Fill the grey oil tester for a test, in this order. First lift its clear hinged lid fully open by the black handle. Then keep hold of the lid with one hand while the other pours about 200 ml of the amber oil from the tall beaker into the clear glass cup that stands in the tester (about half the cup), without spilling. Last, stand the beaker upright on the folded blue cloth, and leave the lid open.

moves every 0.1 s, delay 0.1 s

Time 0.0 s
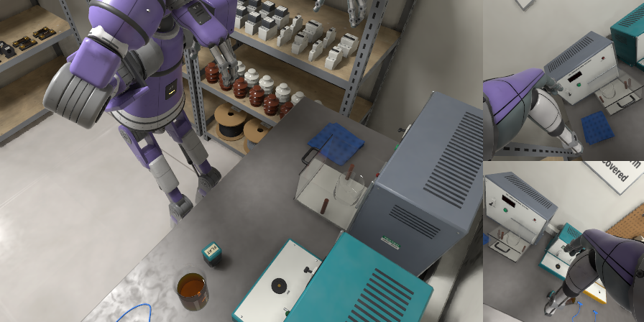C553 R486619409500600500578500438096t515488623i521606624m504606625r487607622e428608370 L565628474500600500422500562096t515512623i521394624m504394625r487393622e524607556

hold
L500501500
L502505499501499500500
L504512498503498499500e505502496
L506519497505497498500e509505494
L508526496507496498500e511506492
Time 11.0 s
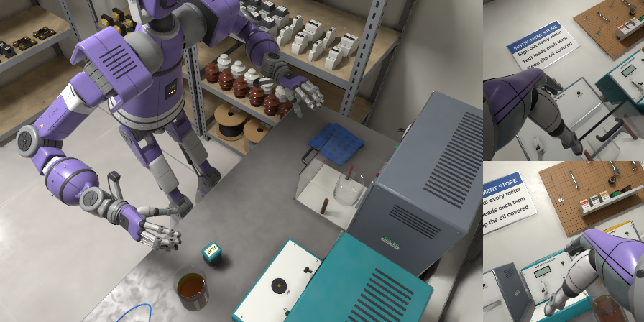C553 R460695352596526507520452415096t515488623i521606624m504606625r487607622e354695418 L553695451547556432477582552096t515512623i521394624m504394625r487393622e504693568

R500512500500500501500e497502497 L500513500500500501500e491520496
R500521500501500501500e496505494 L500523500e488531495
R500524500e496510494 L499525500e488535494
R500524500e498513496 L500523500e489534495
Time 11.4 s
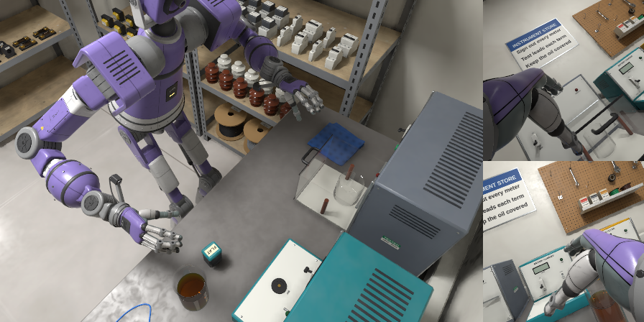C553 R460702352596528507520453414096t515488623i521606624m504606625r487607622e353697416 L553703451546557432476582552096t515512623i521394624m504394625r487393622e500704566

R500518501499500499500e498512496 L500517500e492530495
R500510500e497508496 L500509500500500499500e496524497
R500502500499500499500e498502496 L500501500e497514497
L500499500499500499500e498505498
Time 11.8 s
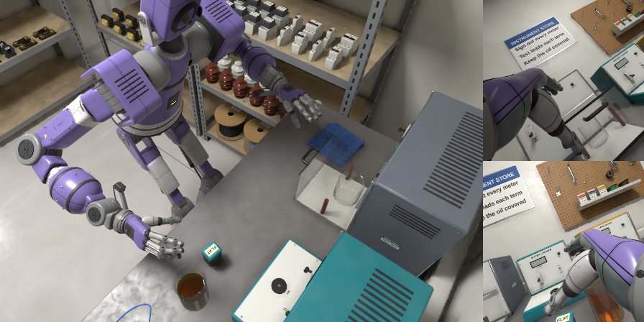C553 R460708352596527507520452415096t515488623i521606624m504606625r487607622e352700414 L553709451546557432476582552096t515512623i521394624m504394625r487393622e498714565

R501499500 Le498500499
L500502500
hold
L500501499t500497501i500503501m500504500r500504500
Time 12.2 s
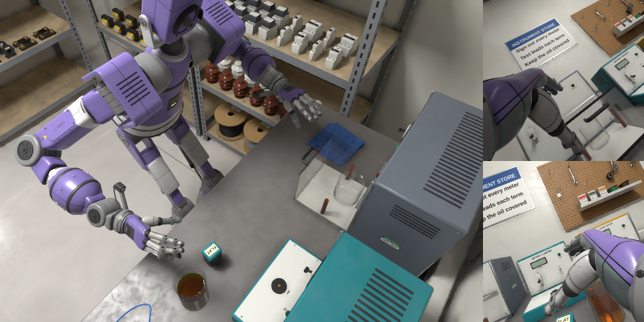C553 R460708352596526507520451415096t515488623i521606624m504606625r487607622e352700414 L553708451547556431477583551096t515512623i521394624m504394625r487393622e497714565

L498503495499498501500t500491501i500509501m500510500r500510500
L496505489498496502500t500488501i500511501m500512500r500512500
L494508484496494503500t500488500i500512500m500512500r500512500
L493511479495492504500t500489500i500511500m500512500r500512500
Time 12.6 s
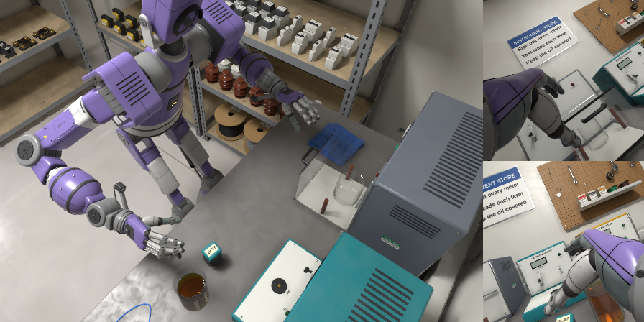C553 R460708352596527507520452415096t515488623i521606624m504606625r487607622e352700414 L552710447549555432472584547079t515500624i521406626m504406625r488406622e493721558

L491514475494490506500t500488500i500511500m500512500r500512500
L492514474494491506500t500486500i500512500m500512500r500512500
L498515475495493504500t500488500i500511500m500512500r500512500
L504516477497495502500t500489500i500512500m500512500r500512500
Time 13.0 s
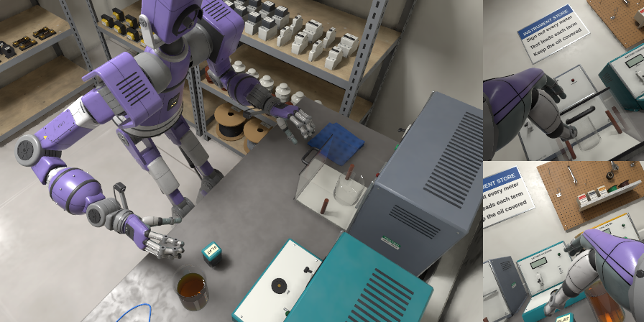C553 R460708352596526507520452415096t515488623i521606624m504606625r487607622e352700414 L549716437554553434460584536050t515485624i521421626m504421625r488421622e479735539

L508515480498497502500t500491500i500511500m500511500r500511500
L509514484t500492500i500506500m500505500r500505500
L509510488t500497500i500504500m500504500r500503500
L508507491t500497500
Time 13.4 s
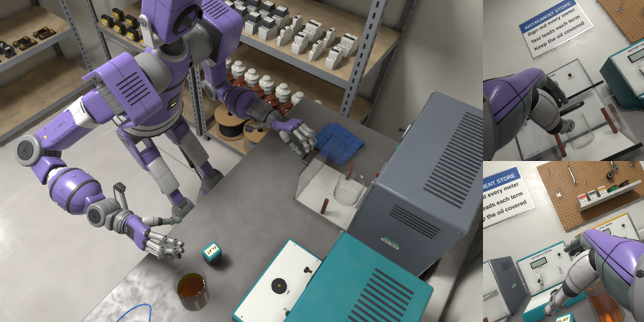C553 R460708352596527507520452415096t515488623i521606624m504606625r487607622e352700414 L553722429554553435458584533031t515476624i521431626m504431625r488430622e478738529

Lt500498499i500504499
Lt499500500i500501500
Lt500499500
hold
R499501500 Lt500497500i500504500m500504500r500504500
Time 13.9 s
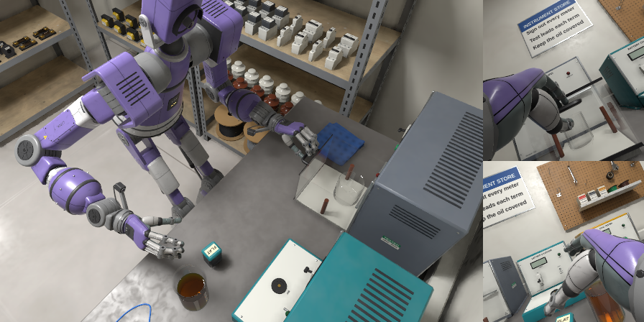C553 R460708352596526507520452415096t515488623i521606624m504606625r487607622e352700414 L554722428554553435458584534027t515474624i521432626m504432625r488431622e478738528

R498501499501501500500 Lt500495500i500506500m500505500r500505500
R496502498503503499500 Li500506500m500505500r500505500
R494503497504504498500 Lt500496500i500506500m500505500r500505500
R493505495505505498500 Lt500496500i500506500m500505500r500505500
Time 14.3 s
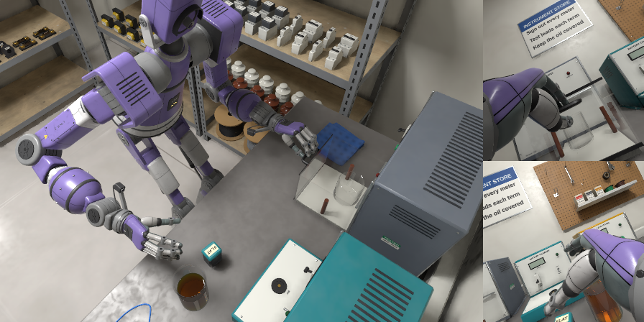C553 R459709351597525505516454413096t515488623i521606624m504606625r487607622e352701416 L554722428554553435458584534017t515470624i521438626m504438625r488437622e478738528

R493506494506506498500 Lt500496500i500501500m500505500r500505500
R492506494507506498500 L500497500t500496500i500500499m500506500r500506500
R491506495507507497500 L499487501t500496500m500500499r500506500
R490506494507507497500 L499474501t500496500r500506499
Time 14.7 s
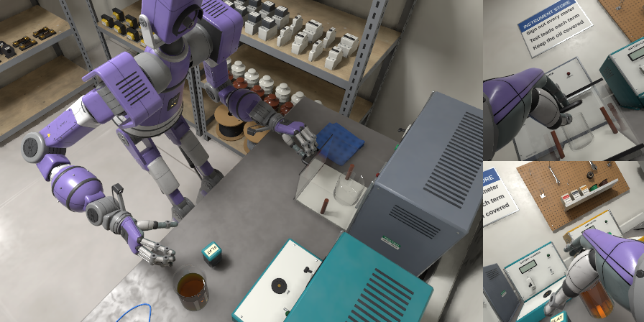C553 R455711348598521498506463407096t515488623i521606624m504606625r487607622e353705421 L554720428554553435458584534010t515466625i521439625m504443626r488443622e480738528

R490507494507508497500 L501460499499501500500t500498500i500501500m500502500r500505499
R490508493508508497500 L504451497t501490497i500505499m500505500
R491510493508507498500 L508448493t502482493i500509497m500507498
R492512491508507498500 L511449489500501501500t503476491i499511496m500507497r501503499
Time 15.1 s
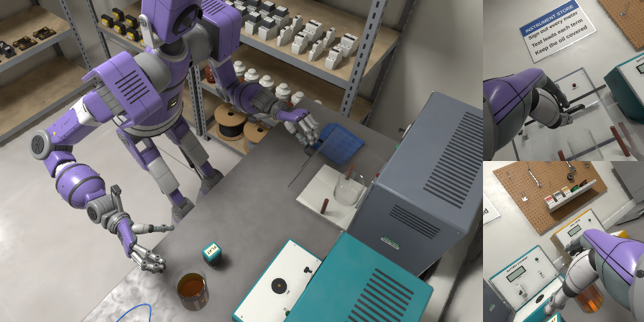C553 R451714345598518490495473404096t515488623i521606624m504606625r487607622e355709427 L555702427554553434458584533006t515465624i521444624m504445625r487446622e494737525

R493513489507507497500 L514452486t502479492
R493514489507508497500 L517455483500501501500i499508497m501506497r501505498
R494517490508508497500 L521458480501501502500
R495521490508507498500 L525459477501501503500
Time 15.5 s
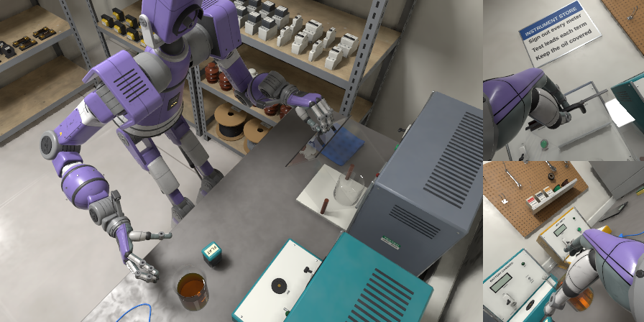C553 R448720341597515481483484403096t515488623i521606624m504606625r487607622e359714431 L562683421551555434457583535002t514462623i520444624m504447624r488447621e514731512

R497523489507507498500 L530462475501501503500i500509497m500505498
R497524488506507498500 L533464473501501503500t503484494
R499523490506506498500 L534468473502501504500i500509497
R500521491505505498500 L534472473503500505500i500509496
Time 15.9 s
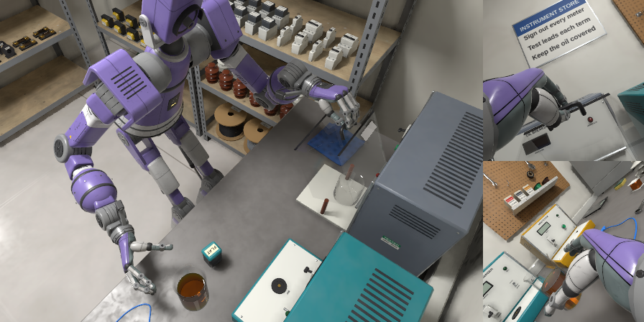C553 R447730336595514473474494404096t515488623i521606624m504606625r487607622e366721433 L576669410547559435453579538000t515459622i521446624m504450623r488450620e531719497

R500518493504504499500 L536477473503500505500i500509496
R501514494503503499500 L534482475503501505500
R501511496502502499500 L526488481502501504500i499508497m500502499
R501508497 L517492487501500502500
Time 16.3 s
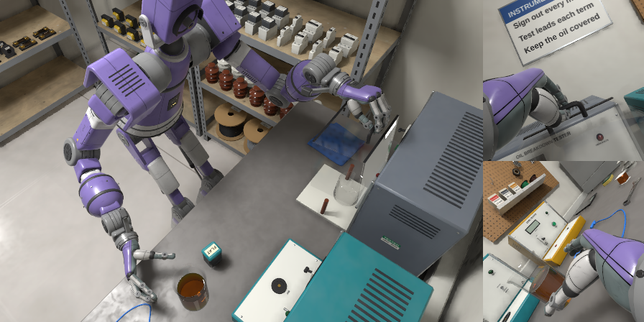C553 R447736333594514469469500405096t515488623i521606624m504606625r487607622e370725434 L589663400542566438447573543000t516459622i521447624m504451623r488450620e539706486

R500504499501501500500 Lr500499500
L502496499500500500500t501486495i500509496m500502499
hold
hold
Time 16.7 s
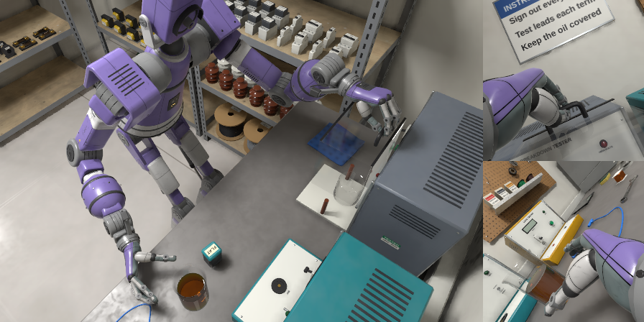C553 R448737333594514469468500405096t515488623i521606624m504606625r487607622e371726434 L591662398541567438446573543000t516459623i521447624m504451623r488450620e540704485

R507501497 Lt501485494
R516502494 Lm500502499
R525503491
R529503490
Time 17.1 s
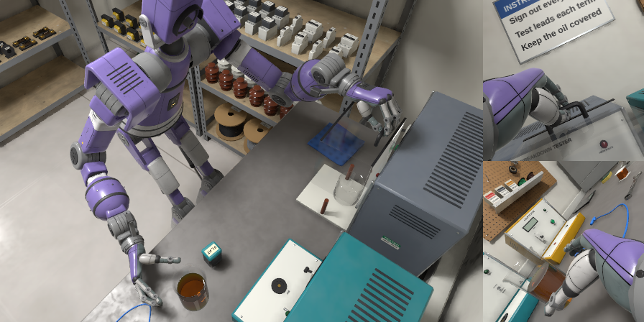C553 R454738330594514469468500405096t515488623i521606624m504606625r487607622e377729431 L591662398542567438446573543000t516459623i522447624m504451623r488450620e540704485

R532504490
R531503490
R527502492
R518501496
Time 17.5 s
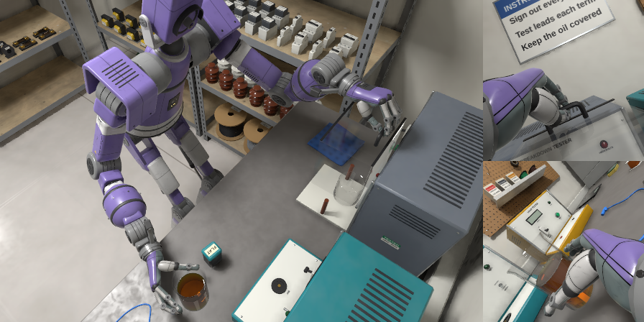C553 R467740326594514469468500405096t515488623i521606624m504606625r487607622e389735427 L591662398542567438446573543000t516459623i522447624m504451623r488450620e540704485

R509501499
hold
hold
R499499500
Lm501503498
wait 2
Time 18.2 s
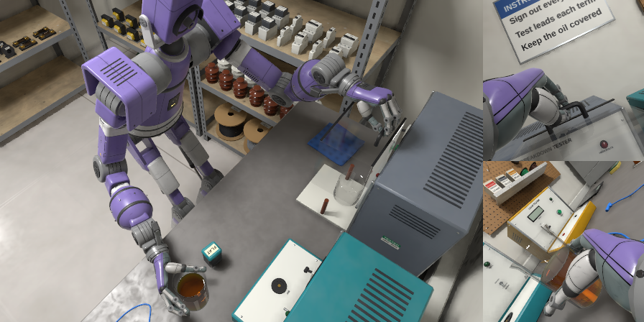C553 R469740326594514469468500405096t515488623i521606624m504606625r487607622e391736426 L591662398542567438446573543000t516459623i522447624m504451623r488450620e540704485

R499499500
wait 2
R499500501
hold
Rt500504501i500495501m500495500r500495500 Lt501486495
hold
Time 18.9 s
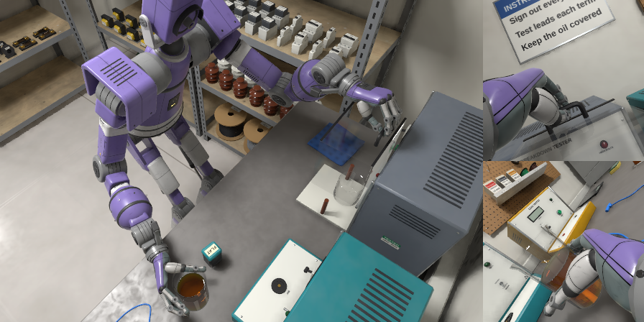C553 R469740326594514469468500405096t515489623i521604625m504605625r488606622e391736426 L591662398542567438446573543000t516459623i522447624m505451623r488450620e540704485

Ri500495501m500495500r500495500
Rt500507500i500494500m500495500r500495500
Rt500506500m500495500r500495500
Rt500506500i500496500m500495500r500495500
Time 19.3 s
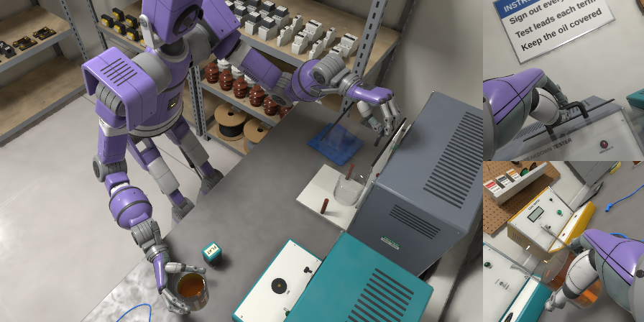C553 R469740326594514469468500405085t515497624i521596625m504598625r488598622e391736426 L591662398542567438446573543000t516459623i522447624m505451623r488450620e540704485

Rt500505500i500495500m500495500r500495500
Rt500506500i500495500m500495500r500495500
Rt500506500m500495500r500495500
Rt500506500i500502500m500495500r500495500
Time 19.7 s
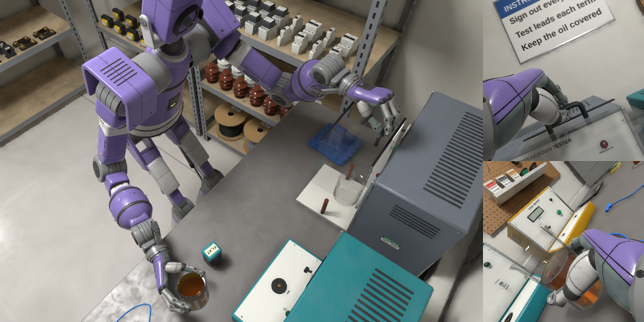C553 R469740326594514469468500405075t515502624i521592625m504593625r488593622e391736426 L591662398542567438446573543000t516459623i522447624m505451623r488450620e540704485

Rt500501500m500499500r499500500
Rt500513501i500493501m500497500r500498500 Li499509496m500504498
Rt501525499i500484500m500494500r500496500
Rt502535496i500479499m500490499r501495500
